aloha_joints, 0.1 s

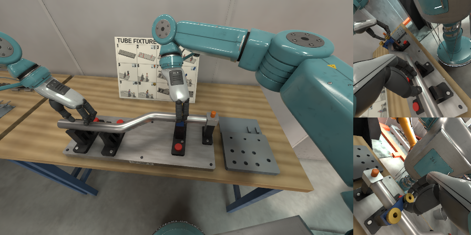R joints 104 12 -92 68 128 -111 -117, 445 -75 1027, 1 -1 -100, -100 1 -1, 25, tips 15 28 124, 22 69 126, 4 67 126. L joints 104 53 -91 90 118 -81 -65, 486 250 1009, 4 17 -99, 19 97 17, 30, tips 15 -24 125, 24 -69 126, 7 -70 125. Torso joints 284. Base. Camera 153 -14 1337, 66 -11 -74, -17 -99 0
[1.808, 0.917, -1.585, 1.571, 2.052, -1.417, -1.128, 0.32, 0.015, -0.024, 0.125, 0.024, -0.069, 0.126, 0.007, -0.070, 0.125, 1.821, 0.206, -1.609, 1.187, 2.232, -1.930, -2.034, 0.26, 0.015, 0.028, 0.124, 0.022, 0.069, 0.126, 0.004, 0.067, 0.126, 0.284, 0.000, 0.000, 0.000]

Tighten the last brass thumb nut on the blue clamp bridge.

[1.801, 0.914, -1.591, 1.568, 2.042, -1.409, -1.130, 0.34, 0.015, -0.024, 0.125, 0.024, -0.073, 0.126, 0.007, -0.072, 0.126, 1.830, 0.225, -1.633, 1.191, 2.262, -1.884, -1.988, 0.23, 0.015, 0.032, 0.124, 0.021, 0.069, 0.125, 0.004, 0.069, 0.125, 0.285, 0.000, 0.000, 0.000]
